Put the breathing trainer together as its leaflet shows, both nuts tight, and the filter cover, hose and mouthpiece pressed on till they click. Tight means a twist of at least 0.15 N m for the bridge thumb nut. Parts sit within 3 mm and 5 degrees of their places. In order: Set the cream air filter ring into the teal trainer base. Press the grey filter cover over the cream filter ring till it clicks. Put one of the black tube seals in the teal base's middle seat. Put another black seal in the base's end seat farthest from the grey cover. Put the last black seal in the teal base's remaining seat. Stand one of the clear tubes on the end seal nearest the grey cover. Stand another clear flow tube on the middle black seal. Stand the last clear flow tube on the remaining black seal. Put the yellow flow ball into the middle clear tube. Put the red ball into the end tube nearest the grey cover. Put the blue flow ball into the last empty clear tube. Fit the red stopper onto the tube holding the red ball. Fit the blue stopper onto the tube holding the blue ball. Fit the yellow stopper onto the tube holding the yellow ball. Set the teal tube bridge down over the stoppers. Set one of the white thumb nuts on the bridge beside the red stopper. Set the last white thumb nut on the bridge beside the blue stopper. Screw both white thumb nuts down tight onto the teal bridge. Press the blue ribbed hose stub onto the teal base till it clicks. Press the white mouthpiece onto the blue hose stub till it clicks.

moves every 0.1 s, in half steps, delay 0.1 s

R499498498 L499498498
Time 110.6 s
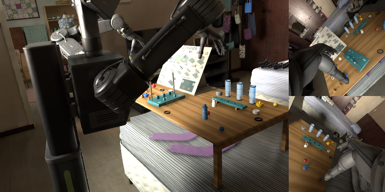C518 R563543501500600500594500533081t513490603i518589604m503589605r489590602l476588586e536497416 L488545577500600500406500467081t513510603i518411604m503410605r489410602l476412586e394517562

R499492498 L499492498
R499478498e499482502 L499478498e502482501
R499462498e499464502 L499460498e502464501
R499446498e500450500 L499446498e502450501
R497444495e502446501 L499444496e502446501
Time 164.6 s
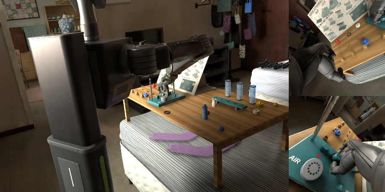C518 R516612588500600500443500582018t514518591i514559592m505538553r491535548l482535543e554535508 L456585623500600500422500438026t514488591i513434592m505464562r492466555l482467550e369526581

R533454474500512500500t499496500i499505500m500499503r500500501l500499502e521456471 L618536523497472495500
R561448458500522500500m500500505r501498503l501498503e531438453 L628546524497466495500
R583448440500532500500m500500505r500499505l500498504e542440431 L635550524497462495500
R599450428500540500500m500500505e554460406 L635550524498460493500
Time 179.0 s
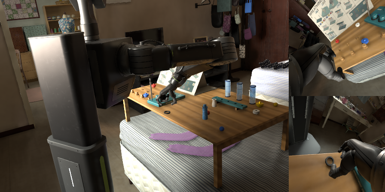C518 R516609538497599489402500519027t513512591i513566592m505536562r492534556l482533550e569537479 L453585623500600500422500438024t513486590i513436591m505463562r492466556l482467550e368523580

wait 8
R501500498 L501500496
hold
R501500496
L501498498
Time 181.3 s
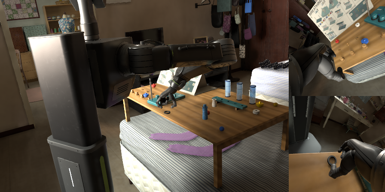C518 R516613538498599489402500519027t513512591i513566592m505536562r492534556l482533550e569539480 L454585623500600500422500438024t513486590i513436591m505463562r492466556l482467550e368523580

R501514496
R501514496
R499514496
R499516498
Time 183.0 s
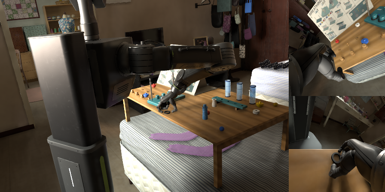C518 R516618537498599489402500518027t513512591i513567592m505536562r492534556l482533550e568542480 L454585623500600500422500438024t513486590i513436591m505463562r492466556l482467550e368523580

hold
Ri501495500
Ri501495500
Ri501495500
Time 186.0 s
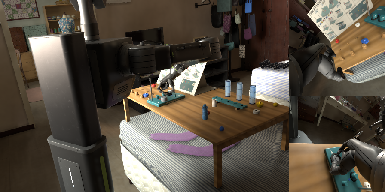C518 R519601566497599489403500523017t514519591i514558592m505538554r492535548l482535543e560537499 L454585623500600500422500438024t513486590i513436591m505463562r492466556l482467550e368523580

R439502571e441512570
R436510554502504499500e447510557
R448520534e458514542
R464528521
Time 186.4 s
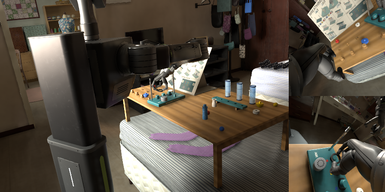C518 R511601579497599489403500526017t514519591i514558592m505538554r492535548l482535543e551539511 L454585623500600500422500438024t513486590i513436591m505463562r492466556l482467550e368523580

R483528507
R493524502
hold
hold
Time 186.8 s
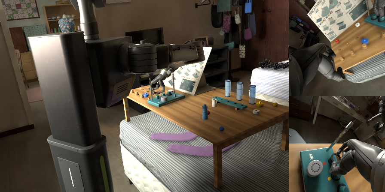C518 R507606582497599490403500526017t514519591i514558592m505538554r492535548l482535543e548541514 L454585623500600500422500438024t513486590i513436591m505463562r492466556l482467550e368523580

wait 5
R499500496
R497504495
R497510495
R497512495
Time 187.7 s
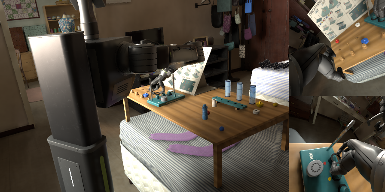C518 R506606582497599490403500526017t514519591i514558592m505538554r492535548l482535543e547542514 L454585623500600500422500438024t513486590i513436591m505463562r492466556l482467550e368523580

R499514496
R501512496
R501512496
R501512496
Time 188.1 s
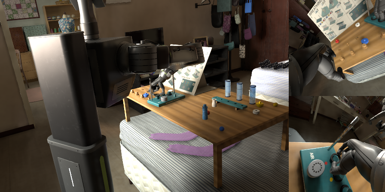C518 R506609582497599490403500526017t514519591i514558592m505538554r492535548l482535543e547543514 L454585623500600500422500438024t513486590i513436591m505463562r492466556l482467550e368523580

R501514498
R501514498
R501514498
R499512498t499503498
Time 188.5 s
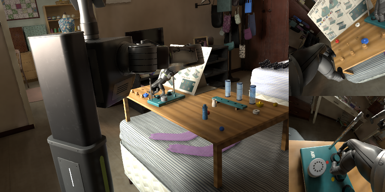C518 R506611582497599490403500526017t514519591i514558592m505538554r492535548l482535543e547545514 L454585623500600500422500438024t513486590i513436591m505463562r492466556l482467550e368523580

R499510496
hold
R501504496
hold
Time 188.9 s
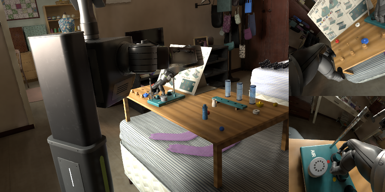C518 R506613582497599490403500526017t513519591i514558592m505538554r492535548l482535543e546546514 L454585623500600500422500438024t513486590i513436591m505463562r492466556l482467550e368523580

R501500498
hold
hold
Rt500502499i501496499
Rt500501500i500499500
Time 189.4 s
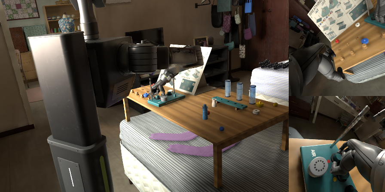C518 R506613582497599490403500526017t513519591i514558592m505538554r492535548l482535543e546546514 L454585623500600500422500438024t513486590i513436591m505463562r492466556l482467550e368523580

Rt500499500i500501500
Rt500498500i500502500
Rt500497500i500503500
Rt499497500i499503500
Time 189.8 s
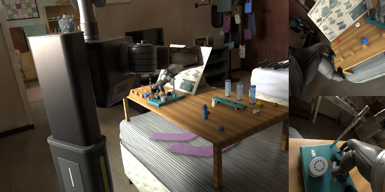C518 R506613582497599490403500526019t513517591i514560592m505538554r492535548l482535543e546546514 L454585623500600500422500438024t513486590i513436591m505463562r492466556l482467550e368523580

Rt500497500i499505500m500499503r500500502l500499503
Ri499503499m500500505r500499503
Rm500500505r500498504
Rm500500505r500499505l501498503
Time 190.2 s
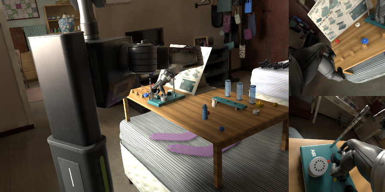C518 R506613582497599490403500526024t513514591i513564592m505537557r492535550l482534546e546546514 L454585623500600500422500438024t513486590i513436591m505463562r492466556l482467550e368523580

R501494496m500499504l501499503
R501484496
R511472493500504500500t499495500i499505500m500500503r500500502
R531460487502510501500t499490505i499511506l500500501
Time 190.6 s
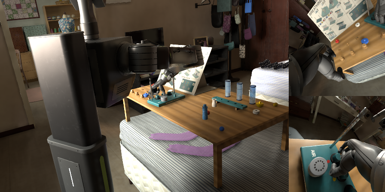C518 R506612582497599490403500526024t513514591i513565592m505536561r492534554l482533549e546546514 L454585623500600500422500438024t513486590i513436591m505463562r492466556l482467550e368523580

R563456477502520501500t500488510i500515512e548466458
R596458466502528499500t500486512i500513512l500500501
R618462456502536499500t501486507i501510506
R632466452502542499500t501490502
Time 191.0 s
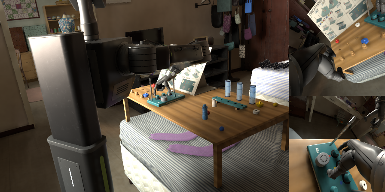C518 R516606579497600491407500536051t513497603i512586604m505536563r492534556l482533550e553541509 L454585623500600500422500438024t513486590i513436591m505463562r492466556l482467550e368523580

R636470451502548499500t500495499i500503499e563472402
R636472451502550499500e555476408
R634472453502550499500e546474411
R632474452502552499500e539480412
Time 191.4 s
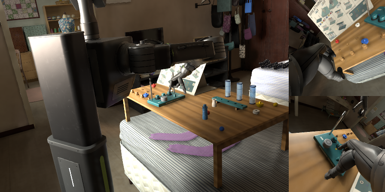C518 R537601572496600494419500558059t513490603i513587604m505536563r492534556l482533550e563537494 L454585623500600500422500438024t513486590i513436591m505463562r492466556l482467550e368523580

R629472455502552499500e533480420
R627476455501552498500
R625476454501552496500
R622476456501552496500
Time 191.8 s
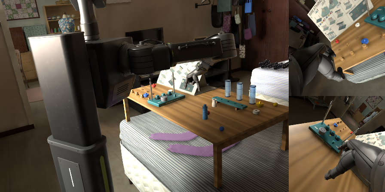C518 R556597565495600496438500578060t513490603i513588604m505536563r492534556l482533550e569533480 L454585623500600500422500438024t513486590i513436591m505463562r492466556l482467550e368523580

R622474456501552496500
R622474456501550496500e508482446
R625474454501550496500
R627474455501552496500
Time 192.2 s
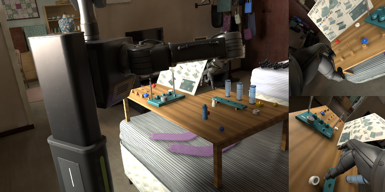C518 R575594558496600498461500592060t513490603i513588604m505536563r492534556l482533550e571532470 L454585623500600500422500438024t513486590i513436591m505463562r492466556l482467550e368523580

R629474455501552496500
R633472455502552494500
R635472453502550494500
R634474453499548496500e499490496
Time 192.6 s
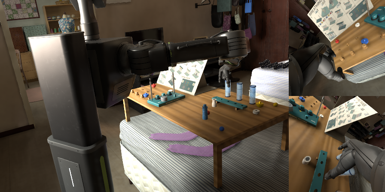C518 R596590551497600500488500599060t513490603i513588604m505536563r492534556l482533550e572530463 L454585623500600500422500438024t513486590i513436591m505463562r492466556l482467550e368523580

R629476454499544496500
R617480458499538496500
R600486466499530496500
R580496472499520496500
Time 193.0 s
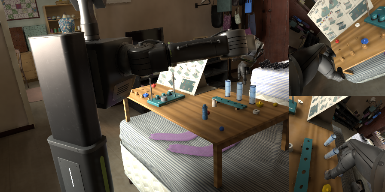C518 R613587545498600500509500600060t513490603i513588604m505536563r492534556l482533550e572529462 L454585623500600500422500438024t513486590i513436591m505463562r492466556l482467550e368523580

R556504480501514498500
R533510487501506498500
R517512493
hold
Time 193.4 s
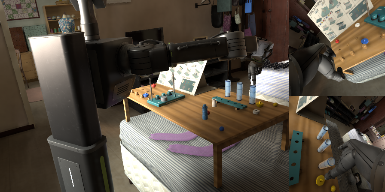C518 R625587541499600500518500598060t513490603i513588604m505536563r492534556l482533550e572531465 L454585623500600500422500438024t513486590i513436591m505463562r492466556l482467550e368523580

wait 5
R496498499
hold
R496496499
hold
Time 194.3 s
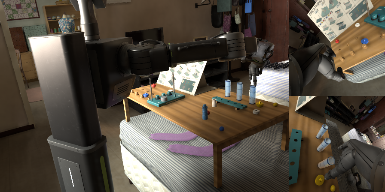C518 R625588541500600500518500598060t513490603i513588604m505536563r492534556l482533550e572532466 L454585623500600500422500438024t513486590i513436591m505463562r492466556l482467550e368523580

hold
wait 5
Ri502501500m499501509
Ri505501500m499512529
Ri506501500m499531538
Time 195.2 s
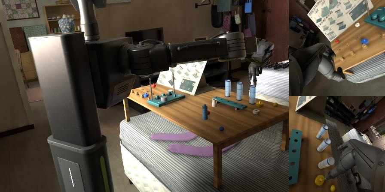C518 R625588541500600500518500598060t513490603i513588604m505536563r492534556l482533550e572531466 L454585623500600500422500438024t513486590i513436591m505463562r492466556l482467550e368523580

Ri505501500m501548530
Rm501540512
Rm501523501
Rm500509499
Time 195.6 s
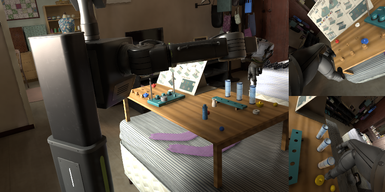C518 R625588541500600500518500598079t513490603i519588605m505575606r492534556l482533550e572532466 L454585623500600500422500438024t513486590i513436591m505463562r492466556l482467550e368523580

hold
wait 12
Rt500511501i500495501m500494500
R497500497t500517501i500489501m500488500
Rt500516501i500487500m500487500
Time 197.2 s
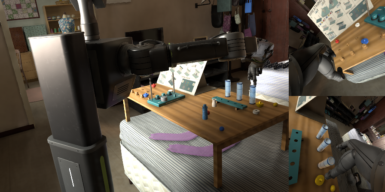C518 R625588541500600500518500598081t513493604i520587605m505588605r492534556l482533550e572532466 L454585623500600500422500438024t513486590i513436591m505463562r492466556l482467550e368523580

Rt500507500i500489499m500488500
Rt500504500i500501500m500499500
Rt500511500i500498501m500496500r500500499l500500499
Rt500502500i500495500m500495500r499500500l500501500
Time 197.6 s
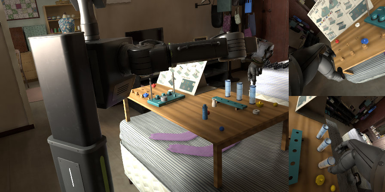C518 R625588541500600500518500598054t513507604i520574605m505574605r492534556l482533550e572532466 L454585623500600500422500438024t513486590i513436591m505463562r492466556l482467550e368523580

Rt500505500i500495500m500496500r500500499l500500499
R498498499t500497500i500501500r500500501l500500501
Ri501500500
R498500499i500498500m500499500
R499502498
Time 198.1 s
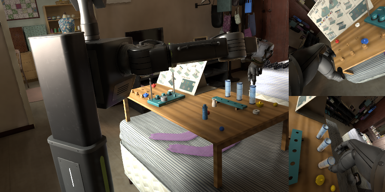C518 R625588541500600500518500598048t513511604i520571606m505571605r492534556l482533550e572532466 L454585623500600500422500438024t513486590i513436591m505463562r492466556l482467550e368523580

R499504498t500499500r500500499
R499506498
R499506498
R499506498
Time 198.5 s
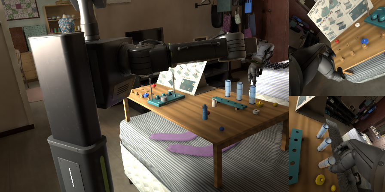C518 R625589541500600500518500598047t513510604i520570606m505570605r492534555l482533550e572532466 L454585623500600500422500438024t513486590i513436591m505463562r492466556l482467550e368523580

R497506497
R497506497
hold
R499502498
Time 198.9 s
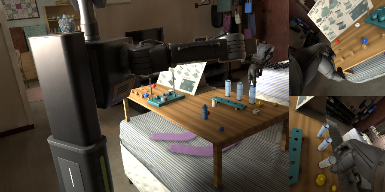C518 R625590541500600500518500598047t513510604i520570606m505570605r492534555l482533550e572533466 L454585623500600500422500438024t513486590i513436591m505463562r492466556l482467550e368523580

R498506499498502499500
R498516499
R498526499
R498534499
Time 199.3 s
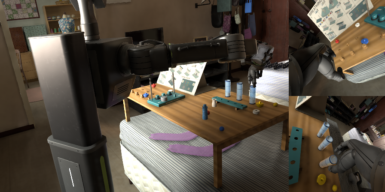C518 R625591541500600500519500598047t513510604i520570606m505570605r492534555l482533550e572533466 L454585623500600500422500438024t513486590i513436591m505463562r492466556l482467550e368523580

R498534499
R499528498
R499518498
hold
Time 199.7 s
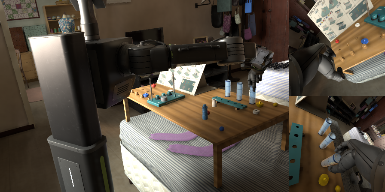C518 R625597541500600499519501598047t513510604i520570606m505570605r492534555l482533550e571536467 L454585623500600500422500438024t513486590i513436591m505463562r492466556l482467550e368523580

hold
hold
Rt500505500i500496500m500495500
hold
Rt500505500i500495500m500495500
